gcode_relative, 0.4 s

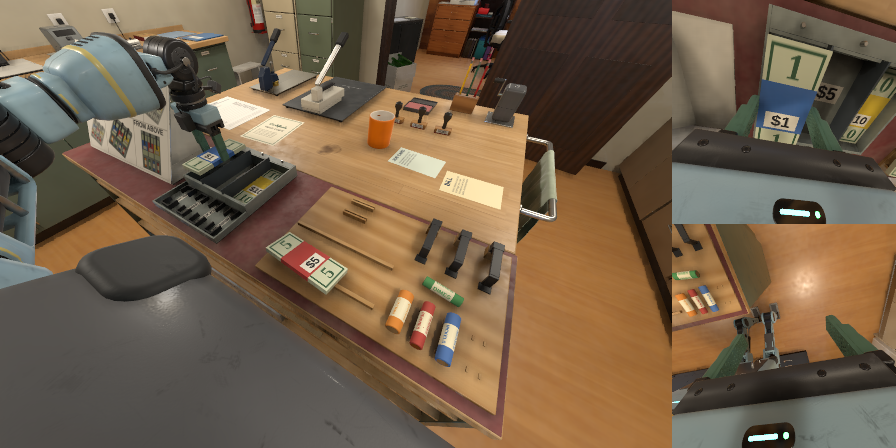R 322 -288 257, 0 0 -100, 0 -100 0, 110. L 485 608 72, 1 0 -100, 1 -100 0, 65. Base. Head 32 49. Camera 191 41 400, 56 35 -75, 52 -85 0

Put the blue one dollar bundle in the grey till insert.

T2 G91 G1 X-0.5 Y1.2 Z-8.0 A0.1 B0.4 C0.0 S45.4
